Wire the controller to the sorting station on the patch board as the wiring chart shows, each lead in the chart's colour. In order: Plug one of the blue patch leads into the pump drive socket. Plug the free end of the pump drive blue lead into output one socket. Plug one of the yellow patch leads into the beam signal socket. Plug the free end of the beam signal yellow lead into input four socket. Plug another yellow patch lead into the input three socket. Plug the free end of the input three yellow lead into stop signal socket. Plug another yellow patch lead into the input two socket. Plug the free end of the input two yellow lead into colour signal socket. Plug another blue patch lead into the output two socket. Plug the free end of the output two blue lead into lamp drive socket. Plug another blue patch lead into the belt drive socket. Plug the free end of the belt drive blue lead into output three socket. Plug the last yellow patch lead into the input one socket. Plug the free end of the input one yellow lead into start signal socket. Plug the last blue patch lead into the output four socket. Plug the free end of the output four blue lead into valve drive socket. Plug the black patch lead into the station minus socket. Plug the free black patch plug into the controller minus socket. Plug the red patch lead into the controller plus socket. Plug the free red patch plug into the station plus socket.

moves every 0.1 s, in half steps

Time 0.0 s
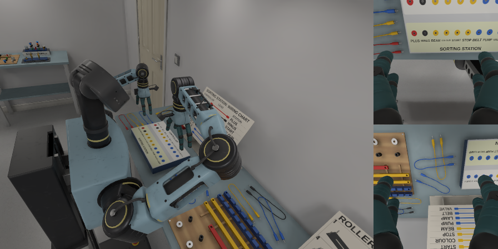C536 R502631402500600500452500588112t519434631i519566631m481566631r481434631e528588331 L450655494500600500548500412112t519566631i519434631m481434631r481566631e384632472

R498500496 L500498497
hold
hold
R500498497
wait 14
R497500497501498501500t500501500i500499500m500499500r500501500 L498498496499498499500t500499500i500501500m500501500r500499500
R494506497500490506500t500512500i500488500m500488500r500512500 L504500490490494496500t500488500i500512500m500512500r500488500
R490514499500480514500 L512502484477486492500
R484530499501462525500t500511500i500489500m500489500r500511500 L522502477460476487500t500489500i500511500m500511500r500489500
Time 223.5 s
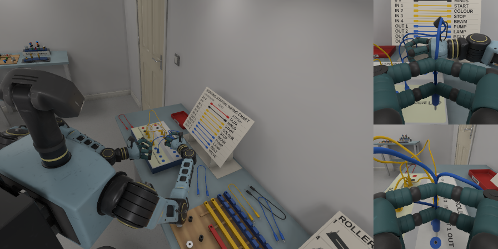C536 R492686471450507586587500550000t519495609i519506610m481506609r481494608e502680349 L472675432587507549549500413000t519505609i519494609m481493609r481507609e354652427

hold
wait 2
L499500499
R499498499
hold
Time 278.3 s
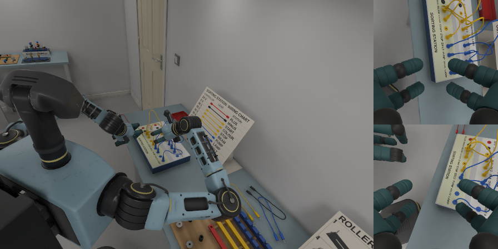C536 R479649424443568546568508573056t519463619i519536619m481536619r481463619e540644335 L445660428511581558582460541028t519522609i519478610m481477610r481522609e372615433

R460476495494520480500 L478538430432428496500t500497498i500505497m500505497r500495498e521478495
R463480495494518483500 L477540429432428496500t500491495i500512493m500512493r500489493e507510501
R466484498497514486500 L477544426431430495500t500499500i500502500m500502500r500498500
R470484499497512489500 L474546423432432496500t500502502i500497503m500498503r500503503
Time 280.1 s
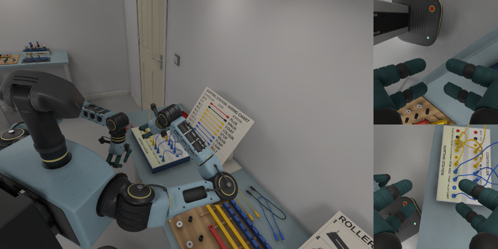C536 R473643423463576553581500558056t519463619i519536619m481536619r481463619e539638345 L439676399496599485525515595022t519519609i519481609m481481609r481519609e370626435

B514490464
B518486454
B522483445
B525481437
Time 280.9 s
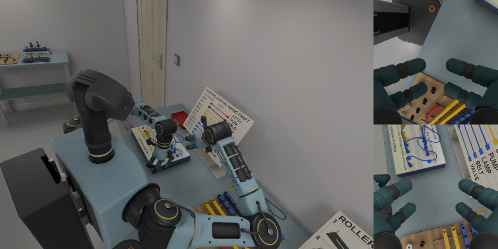C536 R529644406484576562597500525056t519463619i519536619m481536619r481463619e561638312 L488677395491599487558516580022t519519609i519481609m481481609r481519609e432626454

B531475418
B531475418
B530476420
B529477424
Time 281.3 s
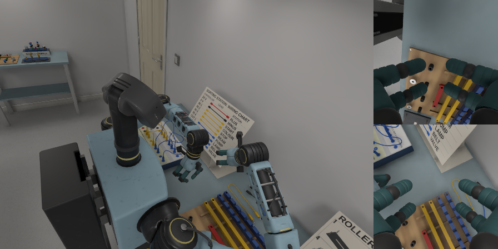C536 R560644384499576565600500502056t519463619i519536619m481536619r481463619e568638285 L518677383488599490575516564022t519519609i519481609m481481609r481519609e477626453

B527479429
B525480435
B522483443
B519486452
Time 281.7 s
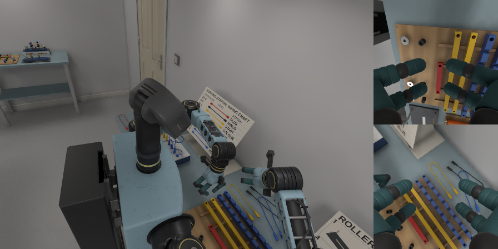C536 R579644362510576564599500483056t519463619i519536619m481536619r481463619e570638262 L538677369486599492586516549022t519519609i519481609m481481609r481519609e513626445

B515489461
B512491471
B507495482
B503498492
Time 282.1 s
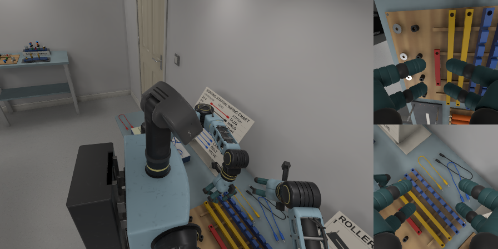C536 R586644352515576563597500476056t519463619i519536619m481536619r481463619e569638251 L546677362486599494589516543022t519519609i519481609m481481609r481519609e529626439

hold
hold
hold
hold
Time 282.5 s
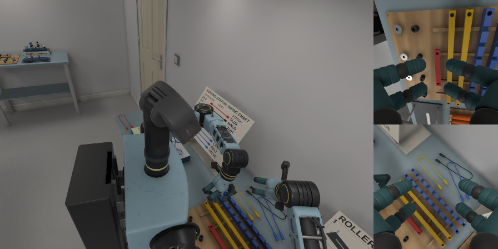C536 R586643352516576563597500476056t519463619i519536619m481536619r481463619e569638251 L545676363486599493589515543022t519519609i519481609m481481609r481519609e529626439

hold
hold
hold
L513504507
L533510512
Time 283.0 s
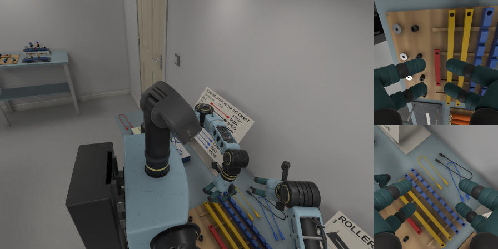C536 R586643352515576563597500476056t519463619i519536619m481536619r481463619e569638251 L546677363486599493589515543022t519519609i519481609m481481609r481519609e529626439

R499500499 L560520521
L583528529
R500498497 L604534535500502500500
R500498497500502500500 L616538540
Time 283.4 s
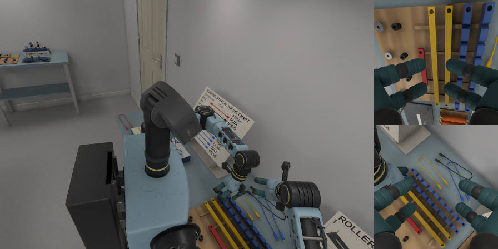C536 R586644352515576563597500476056t519463619i519536619m481536619r481463619e569638251 L559681367485599493589517542022t519519609i519481609m481481609r481519609e530629437

R498498496 L623540542500502497500e520508473
R498500496 L624542543
R498498496 L624544540501502496500
L620548539
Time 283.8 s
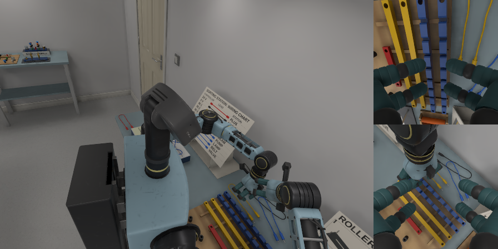C536 R586643351516576563597500475056t519463619i519536619m481536619r481463619e568638251 L582689375484599493589517541022t519519609i519481609m481481609r481519609e534631431

R498498496500502500500 L603564534501502496500
L581576527501502496500
L551582518
R499500499 L530578509500502494500e510530460
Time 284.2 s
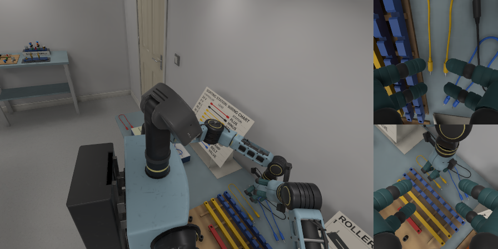C536 R587643351517576562597500474056t519463619i519536619m481536619r481463619e568638250 L597701380484598494590517540022t519519609i519481609m481481609r481519609e539637420

L511566502
R497498500499500499500 L503550500
L500530500
R497498500
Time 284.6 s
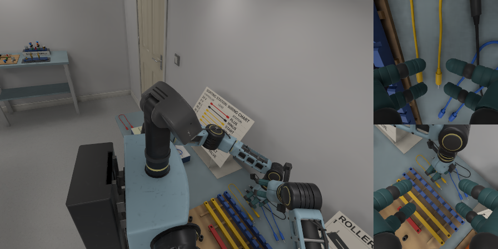C536 R587643350517577562597500474056t519463619i519536619m481536619r481463619e568638250 L599711380485599493590516539022t519519609i519481609m481481609r481519609e540640417

hold
L497500500
hold
L496502502501500499500
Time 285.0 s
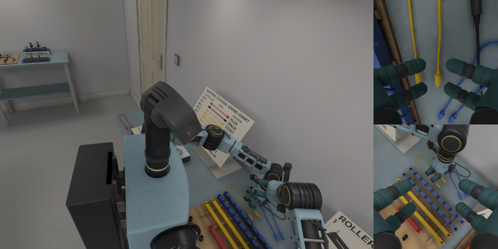C536 R587643350517577562597500474056t519463619i519536619m481536619r481463619e568638250 L599712380486599493591515539022t519519609i519481609m481481609r481519609e540641417

L496514502507498487500
L494530500511498477500
L494540500508498480500
L496540499
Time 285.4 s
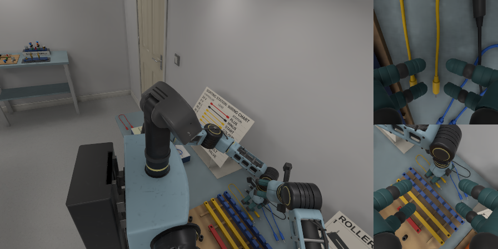C536 R587643350517577562597500474056t519463619i519536619m481536619r481463619e568638250 L599717380496600498591504541022t519519609i519481609m481481609r481519609e538642420

L497534500
L497524500t500495500i500505500m500505500r500495500
L499516501
L497510500t500495500i500505500r500495500
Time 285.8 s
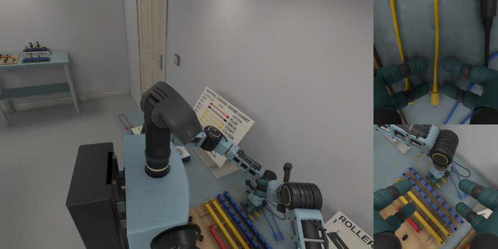C536 R587643350517577562597500474056t519463619i519536619m481536619r481463619e568638250 L599721380497600498591504541014t519515609i519485609m481485609r481515609e538644419

Lt500495500i500505500m500505500r500495500
Lt500496500i500505500m500505500r500496500
Lt500496501i500505500m500505500r500496501
Lt500496501i500505500m500505500r500496501
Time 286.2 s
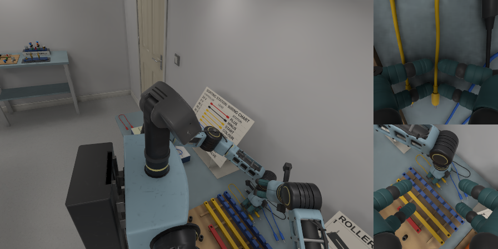C536 R587643350517577562597500474056t519463619i519536619m481536619r481463619e568638250 L599721380497600498591504541004t519510608i519489608m481489609r481510608e538645419

Lt500496501i500504501m500504501r500496501
Lt500496501i500504501m500499501r500501501
Lt500496500i500505500m500499500
Lt500495500i500505500r500502500
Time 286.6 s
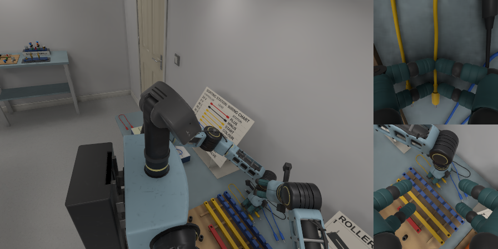C536 R586643350517577562597500474056t519463619i519536619m481536619r481463619e568638250 L599721380497600498591504541000t519506609i519493610m481490609r481510609e538644419

Lt500499500i500503500
Lt500495496i500508494m500509494r500491495
L497502500t500490491i500516486m500516487r500483487
L499496501t500487487i500520479m500520481r500480481
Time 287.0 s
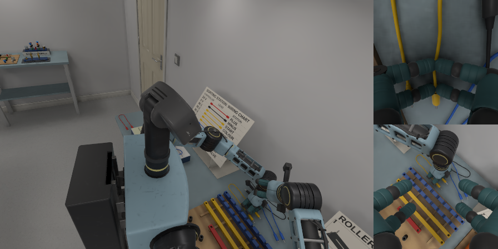C536 R587643350517577562597500474056t519463619i519536619m481536619r481463619e568638250 L599721380496600498591504541000t519505609i519494609m481493607r481507607e538644418

L499488501t500488489i500518482m500517485r500483484
L497482500t500489490i500517484m500515488r500486488
L497474500t500490491i500515486m500513489r500487489
L496474502t500492494i500512491m500510493r500491493
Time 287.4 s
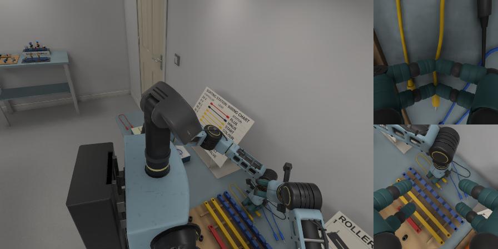C536 R587643350517577562597500474056t519463619i519536619m481536619r481463619e568638250 L599718380497600498591504541000t519505609i519494608m481494607r481506607e538643420

L496480502t500494496i500510493m500508495r500493495
L497490500
Lt500493495
Lm500508494r500492494
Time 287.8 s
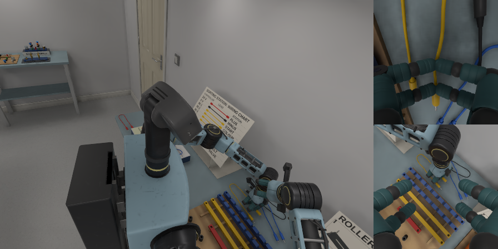C536 R587643350517577562597500474056t519463619i519536619m481536619r481463619e568638250 L599717380497600498591504541000t519505609i519494609m481494608r481507608e538642420

hold
hold
hold
hold
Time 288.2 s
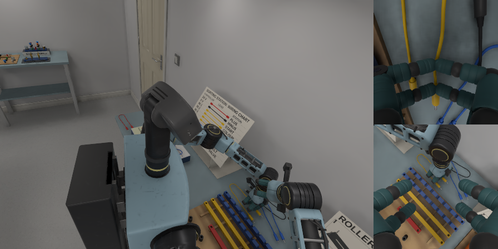C536 R587643350517577562597500474056t519463619i519536619m481536619r481463619e568638250 L599717380496600498591504541000t519505609i519494609m481494608r481507608e538642420

L497490500
L497478500
L499460501e500476508
L497446500
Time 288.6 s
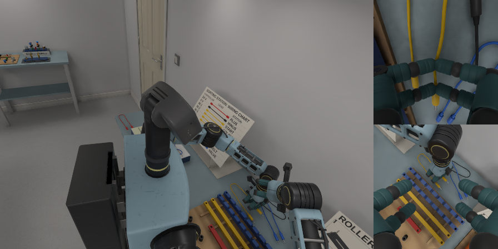C536 R587643350517577562597500474056t519463619i519536619m481536619r481463619e568638250 L599712380497600498591504541000t519505609i519494609m481494608r481507608e538641421

L499436501
L497432500500496500500
L499426501500480497500t500492494i500512490m500510492r500490492
L496418502498462496500t500490492i500514488m500512490r500488490
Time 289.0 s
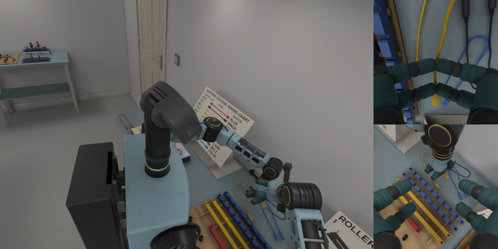C536 R587643350517577562597500474056t519463619i519536619m481536619r481463619e568638250 L599700380498600498588503547000t519505609i519494609m481494608r481507608e538635424

L497408503497436494500t500489491i500516486m500514488r500486488
L496400504494418495500t500488490i500517484m500515486r500485486e494456524
Re502500504 L495402506493406493500t500487488i500519481m500517483r500483483
L493408507490402493500t500486487i500519480m500518482r500482482
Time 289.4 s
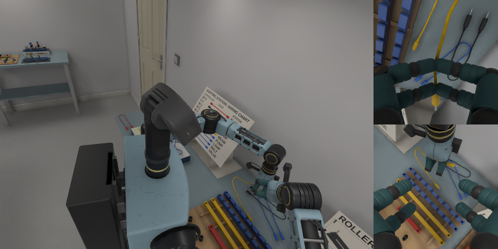C536 R587643350517577562597500474056t519463619i519536619m481536619r481463619e568638250 L599683381505600495555501583000t519505609i519494609m481494608r481507608e536628429

L493416510488402492500
L492424514486402492500
L491432519484404491500
L489436523481404491500
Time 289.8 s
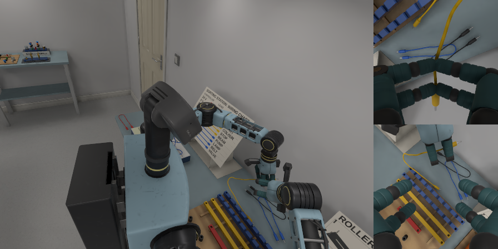C536 R587643350517577562597500474056t519463619i519536619m481536619r481463619e568638250 L598670383515599492499508600000t519505609i519494609m481494608r481507608e532622435

L489440526480406492500
L488442527477406492500
L488444527476408491500
L488444527473408491500e464484535
